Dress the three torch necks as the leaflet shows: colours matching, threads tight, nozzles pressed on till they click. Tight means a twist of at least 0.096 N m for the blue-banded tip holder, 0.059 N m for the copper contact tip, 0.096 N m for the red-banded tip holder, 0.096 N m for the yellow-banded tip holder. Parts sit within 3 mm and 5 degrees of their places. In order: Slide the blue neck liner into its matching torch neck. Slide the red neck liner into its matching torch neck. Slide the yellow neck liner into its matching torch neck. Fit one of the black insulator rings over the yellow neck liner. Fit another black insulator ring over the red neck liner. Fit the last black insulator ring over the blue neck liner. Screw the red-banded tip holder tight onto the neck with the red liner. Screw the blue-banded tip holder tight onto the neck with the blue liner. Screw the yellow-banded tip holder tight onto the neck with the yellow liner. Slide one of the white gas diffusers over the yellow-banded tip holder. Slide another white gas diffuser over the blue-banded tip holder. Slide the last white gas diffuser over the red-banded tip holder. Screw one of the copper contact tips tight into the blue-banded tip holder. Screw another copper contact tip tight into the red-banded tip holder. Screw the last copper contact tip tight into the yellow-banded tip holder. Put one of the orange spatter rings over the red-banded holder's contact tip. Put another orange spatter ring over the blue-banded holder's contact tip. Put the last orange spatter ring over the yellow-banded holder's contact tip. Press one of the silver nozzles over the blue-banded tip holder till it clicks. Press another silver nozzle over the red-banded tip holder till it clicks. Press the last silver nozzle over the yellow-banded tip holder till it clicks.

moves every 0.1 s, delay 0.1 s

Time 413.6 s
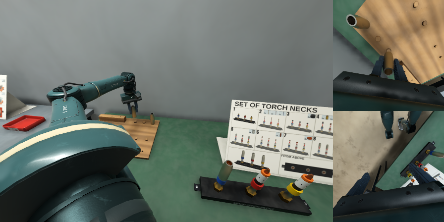C531 R584540240501600500435500576110e617520182 L449600408500600500414500449028e420544339 E550532

L530491474
L537489468
L541488465
L543488463
L543488463
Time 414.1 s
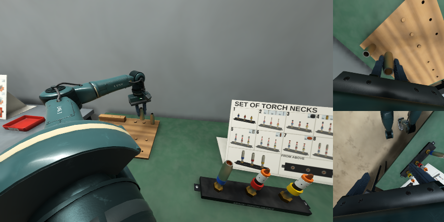C531 R584540240501600500435500576110e617520182 L467594394500600500414500449028e418543337 E550532

L544488463
L543487463
L543487464
L543487464
L543488464
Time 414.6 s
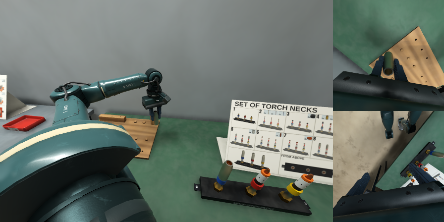C531 R584540240501600500435500576110e617520182 L492587373499600500414500449028e425544342 E550532

Re500500499 L543488464e526498516
L542488464
L542487464
L542488464
L543487465500500499500
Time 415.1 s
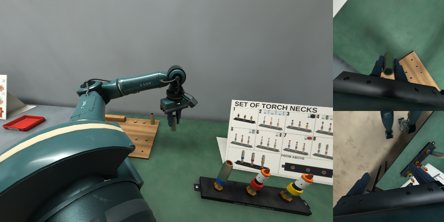C531 R584540240501600500435500576110e617520182 L512582356499600500414499449028e437543349 E550532

L543487464
L543488464
L543488464e551490507
L542488465
L542487464
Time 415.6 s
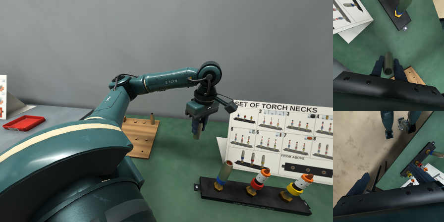C531 R584540240501600500435501576110e617520182 L535575337500600500414500449028e462541356 E550532

L542488464e550482495
L542488465e550478490
L543487465e550480486
L543487465
L543488465
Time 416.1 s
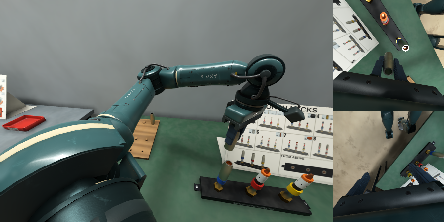C531 R584540240501600500435501576110e617520182 L558569318499600500414499449028e490532352 E550532

L542490465
L538495469
L531502475501500499500
L517510486
L506513495
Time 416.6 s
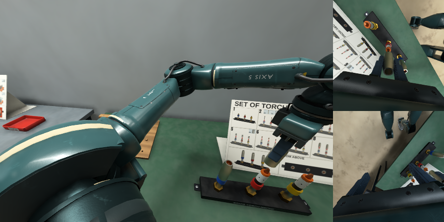C531 R584540240501600500435500576110e617520182 L577567302499600500414500449028e512527341 E550532

L500509500
L499503501
hold
hold
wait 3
L499503501
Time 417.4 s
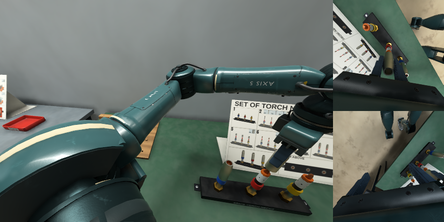C531 R584540240501600500435500576110e617520182 L577570302500600500414500449028e514529340 E550532

L498507501
L498510501
L499511500
L500510500
L500509500
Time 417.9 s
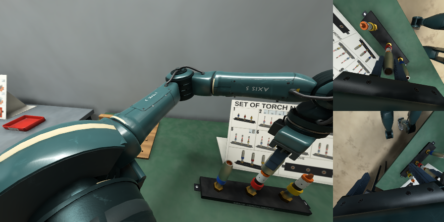C531 R584540240501600500435500576110e617520182 L577574302500600500414500449028e513531341 E550532

L500507500
L500504500
hold
L500500500
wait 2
L500504499
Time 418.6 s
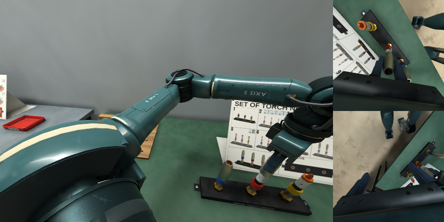C531 R584540240501600500435500576110e617520182 L577577302500600500414500449028e513533342 E550532

L500508499
L500513500
L500515500
L500516500499500500500
L500515500
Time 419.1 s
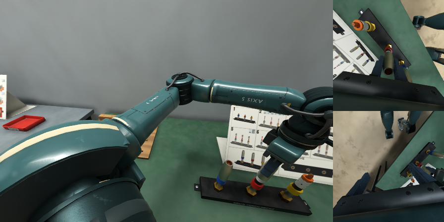C531 R584540240501600500435500576110e617520182 L577584302500600500414500449028e513536342 E550532

L499514500
L499512500
L500511500
L500511500
L500511500
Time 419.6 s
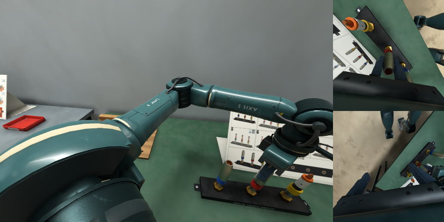C531 R584540240501600500435500576110e617520183 L577589302500600500414500449028e513539343 E550532

L500512500
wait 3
L500504500
L500502500
L500499500
L500497500
hold
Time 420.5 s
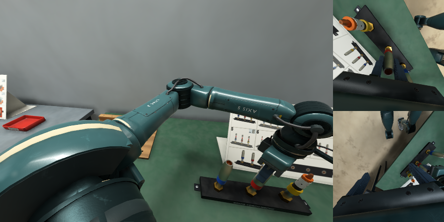C531 R584540240501600500435500576110e617520182 L577590302500600500414500449028e513539343 E550532

hold
hold
L500499500
L500501500
hold
L500502500500500500515
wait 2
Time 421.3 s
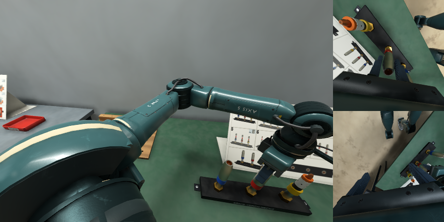C531 R584540240501600500435500576110e617520182 L577590302500600500414500449038e513540343 E550532

hold
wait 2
L500488500
L499474501
L496463506
L491461513
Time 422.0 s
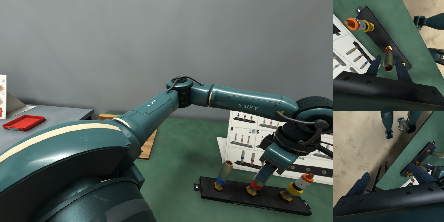C531 R584540240501600500435500576110e617520182 L577586302500600500414500449043e513537342 E550532

L480475526
L470491538
L465502544
L465505544e454504519
L464507543
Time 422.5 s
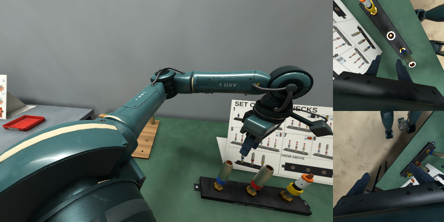C531 R584540240501600500435500576110e617520182 L563575319500600500414500449043e493534352 E550532

L463506543
L463506543
L463506543
L462507542
L462506541
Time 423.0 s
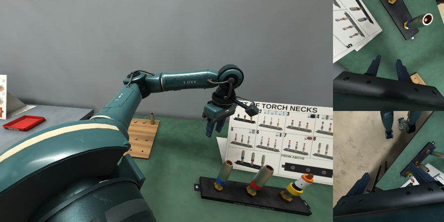C531 R584540240501600500435500576110e617520182 L544579342501600500414500449043e468539356 E550532

L462506540
L461506540
L460506540
L460506540
L460506540
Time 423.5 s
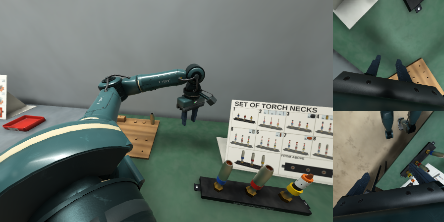C531 R584540240501600500435500576110e617520182 L523582363501600500414500449043e447542353 E550532

L460506539
L459506540
L459506539
L459506539500500501500
L459506540
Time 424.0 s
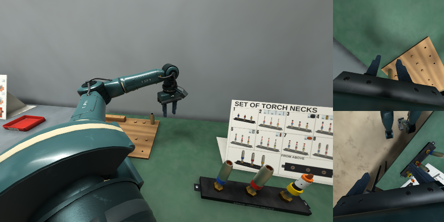C531 R584540240501600500435500576110e617520182 L504585382501600500414500449043e437543349 E550532

L459507540
L460508538
L466511533
L473515526
L485517515
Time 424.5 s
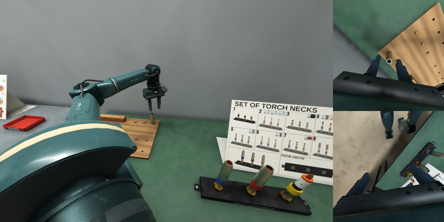C531 R584540240501600500435500576110e617520182 L483589401500600499414500449043e432544347 E550532

L494515505
L500509500
hold
hold
L500500500
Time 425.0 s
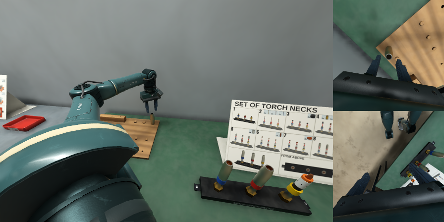C531 R584540240501600500435500576110e617520182 L479595405500600500414500449043e432545347 E550532

hold
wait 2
L500510499
L500519499
L500526499e498500500
L500526499
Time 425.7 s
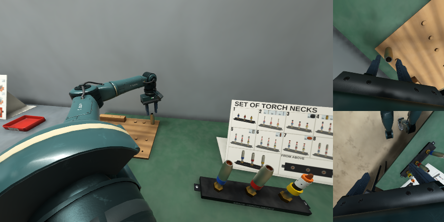C531 R584540240501600500435500576110e617520182 L479602405500600500414500449043e431546346 E550532

L500523500
L500519500
L500513500
L500508500
L500503500
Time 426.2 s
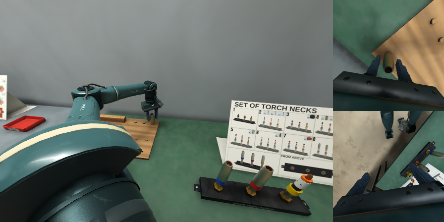C531 R584541240501600500435500576110e617520182 L479611405500600500414500449043e432547347 E550532

hold
hold
L500500500500500500474
hold
hold
hold
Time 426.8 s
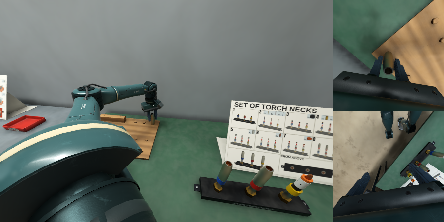C531 R584540240501600500435500576110e617520182 L479611405500600500414500449028e432547347 E550532

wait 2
L500499500
L500493500
L500485500
L500478500
L500476500
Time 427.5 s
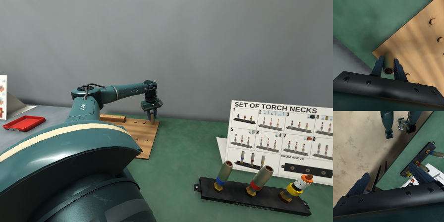C531 R584540240501600500435500576110e617520182 L479609405500600500414500449028e432547346 E550532

L500480500
L500487500
L500493501
hold
hold
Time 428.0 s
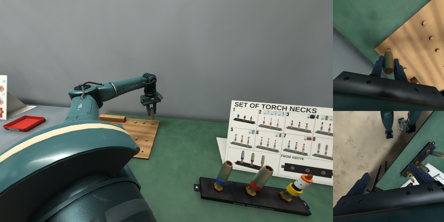C531 R584540240501600500435500576110e617520182 L479600405500600500414500449028e431546346 E550532

hold
L510497492
L520494483
L530491474
L536490468
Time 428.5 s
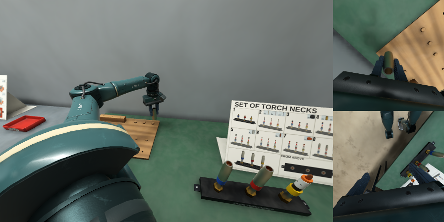C531 R584540240501600500435500576110e617520182 L484599401500600500414500449028e431546346 E550532

L540488465
Re499500500 L542487464e512496506
L542488463
L541487464
L542488464
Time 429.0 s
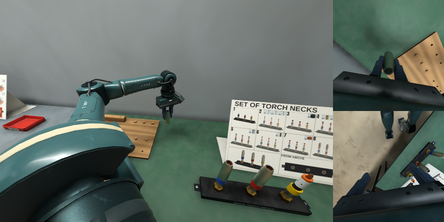C531 R584540240501600500435500576110e617520182 L505592382500600500414500449028e437544349 E550532

L542488464
L541488464
L541487464e531492508
L542487464
L542488465
